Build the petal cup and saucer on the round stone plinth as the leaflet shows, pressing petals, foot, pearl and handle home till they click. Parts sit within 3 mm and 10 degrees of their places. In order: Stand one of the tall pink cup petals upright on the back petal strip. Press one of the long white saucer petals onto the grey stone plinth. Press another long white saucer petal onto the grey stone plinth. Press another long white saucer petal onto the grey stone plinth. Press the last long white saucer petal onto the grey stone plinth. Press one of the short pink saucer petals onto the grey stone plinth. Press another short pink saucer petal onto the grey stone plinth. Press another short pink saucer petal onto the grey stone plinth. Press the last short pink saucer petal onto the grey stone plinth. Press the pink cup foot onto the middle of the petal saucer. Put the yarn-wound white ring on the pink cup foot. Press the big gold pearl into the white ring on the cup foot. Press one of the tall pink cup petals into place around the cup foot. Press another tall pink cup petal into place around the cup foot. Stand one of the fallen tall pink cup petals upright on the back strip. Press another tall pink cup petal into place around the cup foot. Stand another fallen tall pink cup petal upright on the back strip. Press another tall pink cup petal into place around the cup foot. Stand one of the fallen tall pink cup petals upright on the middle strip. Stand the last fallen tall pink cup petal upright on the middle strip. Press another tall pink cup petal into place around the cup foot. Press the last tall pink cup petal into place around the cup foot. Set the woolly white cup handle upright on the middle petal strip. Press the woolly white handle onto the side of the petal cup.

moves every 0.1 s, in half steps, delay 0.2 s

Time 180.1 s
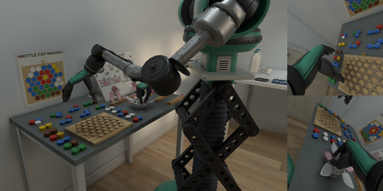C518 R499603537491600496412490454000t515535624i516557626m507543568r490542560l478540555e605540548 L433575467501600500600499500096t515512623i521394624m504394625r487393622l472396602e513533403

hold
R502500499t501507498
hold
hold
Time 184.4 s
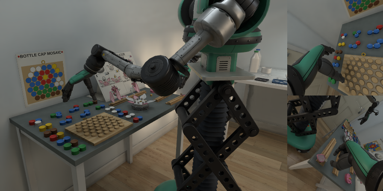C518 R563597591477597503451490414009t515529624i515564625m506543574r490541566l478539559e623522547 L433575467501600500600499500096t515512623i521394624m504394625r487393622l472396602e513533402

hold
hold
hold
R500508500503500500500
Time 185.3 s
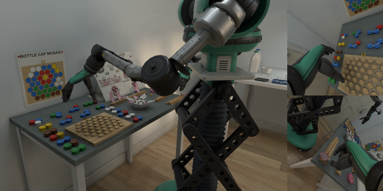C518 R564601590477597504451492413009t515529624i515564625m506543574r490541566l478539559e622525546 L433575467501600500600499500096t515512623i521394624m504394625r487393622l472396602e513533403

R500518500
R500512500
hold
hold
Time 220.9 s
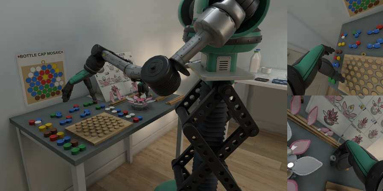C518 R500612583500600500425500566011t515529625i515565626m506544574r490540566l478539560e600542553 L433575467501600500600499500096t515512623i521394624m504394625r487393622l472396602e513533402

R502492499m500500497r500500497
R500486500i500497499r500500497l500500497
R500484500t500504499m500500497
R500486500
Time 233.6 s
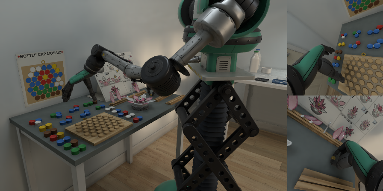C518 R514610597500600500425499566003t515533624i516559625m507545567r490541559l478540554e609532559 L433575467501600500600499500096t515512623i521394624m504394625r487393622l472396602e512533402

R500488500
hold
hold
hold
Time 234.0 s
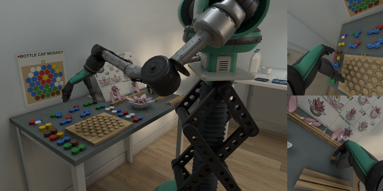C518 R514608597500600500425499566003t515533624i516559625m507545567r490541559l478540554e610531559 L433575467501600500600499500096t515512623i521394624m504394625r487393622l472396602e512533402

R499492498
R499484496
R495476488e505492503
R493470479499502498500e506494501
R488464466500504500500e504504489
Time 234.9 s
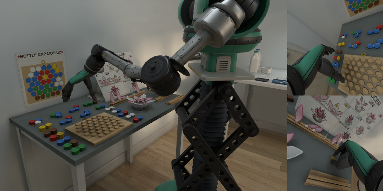C518 R511599589500600500428500569003t515533624i516559625m507545567r490541559l478540554e611533555 L433575467501600500600499500096t515512623i521394624m504394625r487393622l472396602e512534402

R464456400500522500500e464550447
R462460394500524500500e452552451
R461466393499522498500e444544476
R464474400499520498500e440540484
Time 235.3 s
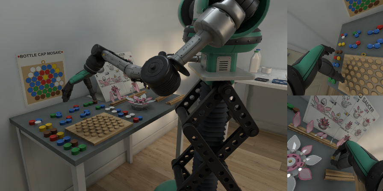C518 R504590570500600501439499579003t515533624i516559625m507545567r490541559l478540554e605542545 L433575467501600500600499500096t515512623i521394624m504394625r487393622l472396602e512534402

R469484412500516500500e443534490
R474502428500512500500e450526499
R481516446499508498500e463516499
R490524469
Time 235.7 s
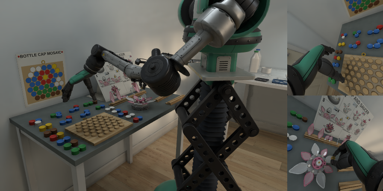C518 R498586550500600501450499587003t515533624i516559625m507545567r490541559l478540554e593549543 L433575467501600500600499500096t515512623i521394624m504394625r487393622l472396602e512534402

R497526487
R499520498
R500512500
hold
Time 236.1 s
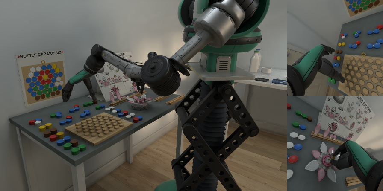C518 R496591544501600500452500588003t515533624i516559625m507545567r490541559l478540554e591550542 L433575467501600500600499500096t515512623i521394624m504394625r487393622l472396602e513533402

hold
R500500500
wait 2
R500502500t501510497i501491497m500500499r500501499l501501499
R500504500t502511497i502490497m500500498r500501498l501501498
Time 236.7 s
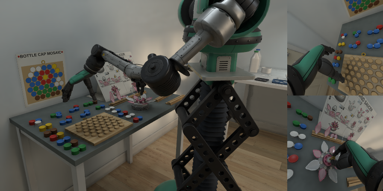C518 R496592544500600500452500588003t515533624i516559625m507545567r490541559l478540554e591550542 L433575467501600500600499500096t515512623i521394624m504394625r487393622l472396602e513533402

R500508500m500500497
R500510500r500501498l500501498
R500512500t501511497m500500498
R500512500
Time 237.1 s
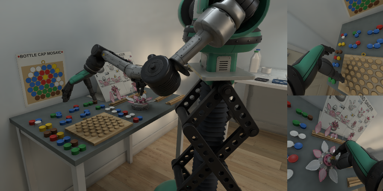C518 R495594544500600500452500588003t516534624i516559625m507545564r490542557l479542551e591550542 L433575467501600500600499500096t515512623i521394624m504394625r487393622l472396602e513533402

R502512499
R502512499
R500512500
R500512500
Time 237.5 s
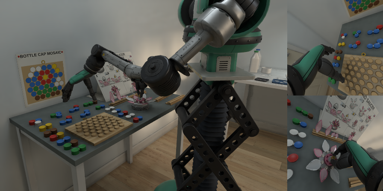C518 R496596544500600500452500588002t515535624i516559626m507545563r490542556l478542551e592550541 L433575467501600500600499500096t515512623i521394624m504394625r487393622l472396602e513533402

R500508500
hold
hold
Rt501505498i500494498
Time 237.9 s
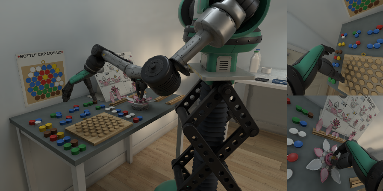C518 R496597545500600500452500588002t515535624i516559625m507545563r490542556l478542551e592550541 L433575467501600500600499500096t515512623i521394624m504394625r487393622l472396602e513533402

R499502498t500501500i500500501
R499500498t500499500i500501500
Rt500498500i500502500
Rt500498500i500502499
Rt500497500i500503500
Rt500497500i500503500
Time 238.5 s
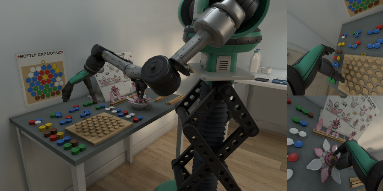C518 R495597544500600500452500588006t514532624i516562626m507545563r490542556l478542551e592550541 L433575467501600500600499500096t515512623i521394624m504394625r487393622l472396602e513533402

Rm500500503r500499502l500498502
R501498502i499501500m500500505r500498506l501498503
R501492502m500497506l501498506
R500484500m499499506l500499505
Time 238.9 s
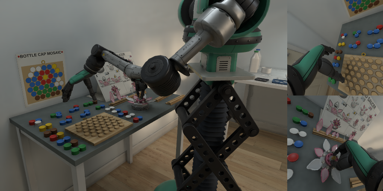C518 R495597544500600500452500588010t514530624i516565626m507544565r490541558l478540553e592550541 L433575467501600500600499500096t515512623i521394624m504394625r487393622l472396602e513533402

R495474504t501499500m499501504r500500502l500499503
R488468507m499501504r500500502l500500502
R472466520500496500500m500500502l500500502
R457468530499492498500m500500502r500500502e459510523
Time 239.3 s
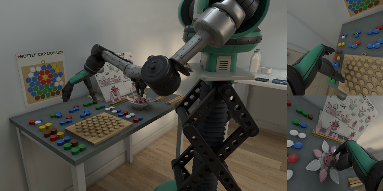C518 R495593545500600500452500588010t515529624i515565626m506544571r490540563l479539557e590550541 L433575467501600500600499500096t515512623i521394624m504394625r487393622l472396602e513533402

R440472544497486497500m500500502r500500502e446508535
R428476551497480497500e437506539
R415480560496476495500e426502545
R409486565495472494500
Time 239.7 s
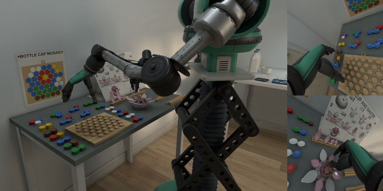C518 R483587553502600499444502583010t515529624i515565626m506543574r490540565l478539559e580552547 L433575467501600500600499500096t515512623i521394624m504394625r487393622l472396602e513533402

R410490564496472495500
R421498558495476497500
R434504549496482498500
R448510538499486498500
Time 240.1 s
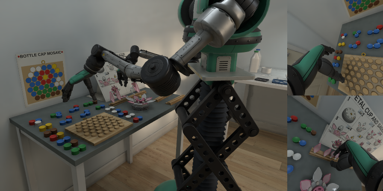C518 R466585565507600495430508571010t515529624i515565626m506543574r490540566l478539559e564551556 L433575467501600500600499500096t515512623i521394624m504394625r487393622l472396602e513533402

R466516525500492500500
R480520514500496500500
R491516505
hold
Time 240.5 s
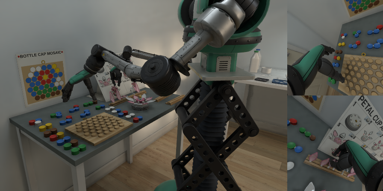C518 R457588571508599494426510566010t515529624i515565626m506543574r490540566l478539559e557549558 L433575467501600500600499500096t515512623i521394624m504394625r487393622l472396602e513533402

R502504499
hold
hold
hold
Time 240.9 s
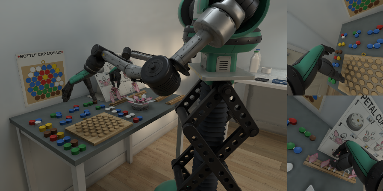C518 R457589571508600495425510566010t515529624i515565626m506543574r490540566l478539559e557549558 L433575467501600500600499500096t515512623i521394624m504394625r487393622l472396602e513533402

R502510493500502500500
R504520489500504500500
R507528486500506500500
R508530488
R508532488
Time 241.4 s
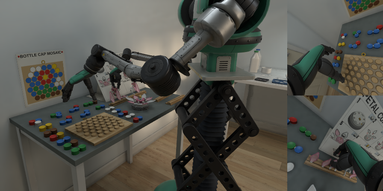C518 R458592570508600494427510567010t515529624i515565626m506543574r490540566l478539559e558550556 L433575467501600500600499500096t515512623i521394624m504394625r487393622l472396602e512533402

R508530491
R508522494
R507514496
R503506497
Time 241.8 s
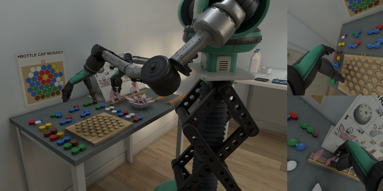C518 R459598567508600494428510568010t515529624i515565626m506543574r490540566l478539559e560551554 L433575467501600500600499500096t515512623i521394624m504394625r487393622l472396602e512533402

hold
hold
Rt500502500i501496499
Rt500504500i501493500
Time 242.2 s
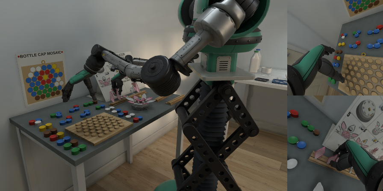C518 R460600567508600495428510568010t515529624i515565626m506543574r490540566l478539559e560551554 L433575467501600500600499500096t515512623i521394624m504394625r487393622l472396602e512533402

Rt500504500
Rt500504500i500495500
Rt499504500i500494500
Ri500494500
Rt500504500i501494500
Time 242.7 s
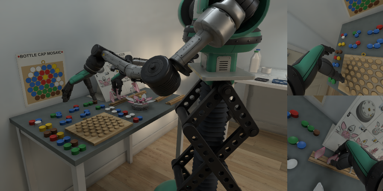C518 R460600567508600495428510568002t515533624i516558626m506543574r490540566l478539559e560551554 L433575467501600500600499500096t515512623i521394624m504394625r487393622l472396602e513533402

Rt500504500
Rt500504500
R500494500t500501500i500497499
R500486500t500501499i500496498m500500498r500500499l501500499
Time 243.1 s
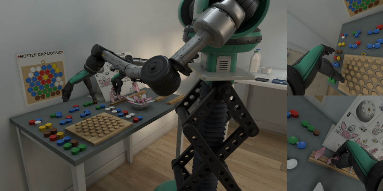C518 R460599567508600495428510568000t515537624i517552626m506543574r490540566l478539559e560551554 L433575467501600500600499500096t515512623i521394624m504394625r487393622l472396602e513533402

R501480502t501502499i501494498r500500498
R501478502t501503499i501496499m500500497l500500498
R500484500
R500488500
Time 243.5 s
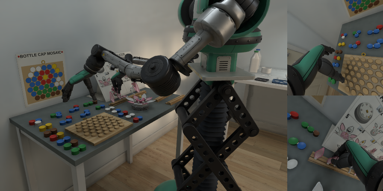C518 R460597567508600495428510568000t515537624i517551625m506543573r490540564l479539558e560551555 L433575467501600500600499500096t515512623i521394624m504394625r487393622l472396602e512533402

hold
hold
hold
R502494499t501508498i501494498m500500499r499501499l501500499
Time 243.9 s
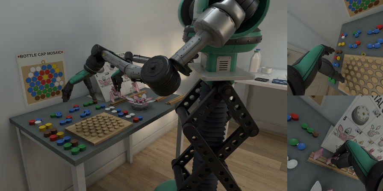C518 R460595567508600495428510568000t515537624i517551625m506543571r491540564l478539557e560551555 L433575467501600500600499500096t515512623i521394624m504394625r487393622l472396602e513533402

R503486497t501512496i502489496m500500497r500500497l501501498
R508478494t501513496i502488496
R515472490m500500497r500500497l500501498
R526468484m500500497r500500497l500500498
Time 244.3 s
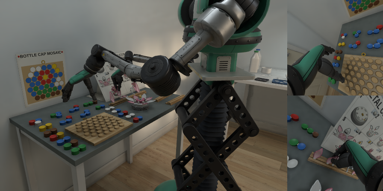C518 R461592567508600495427509568000t515538624i518550625m506544569r490540562l479540556e560551555 L433575467501600500600499500096t515512623i521394624m504394625r487393622l472396602e512533402

R533464478497498500500i500490496l500500498
R544460469497494500500m500500497r500501497l500501498e538496508
R555458463497492500500
R567458455496492498500
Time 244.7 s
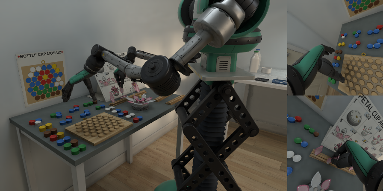C518 R467585562508600494426510567000t515537624i517549625m506544566r490541559l479540553e566551555 L433575467501600500600499500096t515512623i521394624m504394625r487393622l472396602e512533402

R573460450496490498500i502491497m500501498r499501498l500501498
R573472450496492498500
R565488457497494497500
R541516471497496497500t503514495r500501499
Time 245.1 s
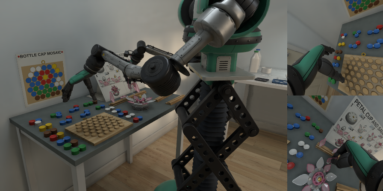C518 R481577553508599493422511562000t515537624i518549625m506544563r490542556l478542551e578550555 L433575467501600500600499500096t515512623i521394624m504394625r487393622l472396602e513533403

R517538486
R503542497
R500530500
R500518500
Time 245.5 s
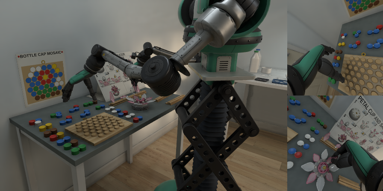C518 R487583549509599492421512561000t515538624i518550625m506545563r490543555l478542551e584549553 L433575467501600500600499500096t515512623i521394624m504394625r487393622l472396602e513533402

R500508500
hold
R500500500
hold
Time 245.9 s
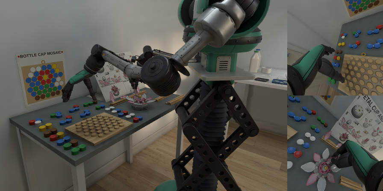C518 R487585549510599492421513561000t515538624i518550625m506545563r490543555l478542551e585549553 L433575467501600500600499500096t515512623i521394624m504394625r487393622l472396602e513533402

hold
R501502502500502500500
R503506503500506497500
R504508505501508494500t503512496
R502508506502508493500
R501508504501506494500
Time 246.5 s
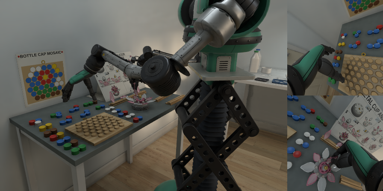C518 R487587550512599492424514564000t515538624i518550625m506545563r490543555l478542551e584549552 L433575467501600500600499500096t515512623i521394624m504394625r487393622l472396602e513533402

R501508502
R501506502
R500504500
R500504500t504513496
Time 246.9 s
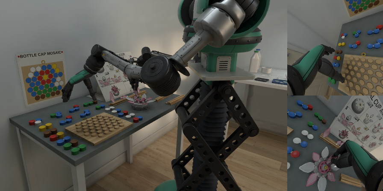C518 R488588550513599491426516565000t515538624i518550625m506545563r490543555l478542551e583550552 L433575467501600500600499500096t515512623i521394624m504394625r487393622l472396602e513533402

R500504500
R500508500
R500510500
R502512499
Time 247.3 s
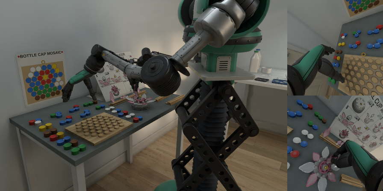C518 R487590550513599491426516565000t516538624i518550625m506545563r490543555l478542551e584550552 L433575467501600500600499500096t515512623i521394624m504394625r487393622l472396602e513533402

R500512500
R500512500
R500512500
R500500500
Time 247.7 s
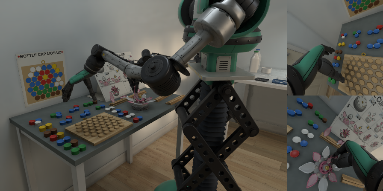C518 R487591550513599492426515565000t516538624i518550625m506545563r490543555l478542551e584550551 L433575467501600500600499500096t515512623i521394624m504394625r487393622l472396602e513533402

hold
R500500500
hold
hold
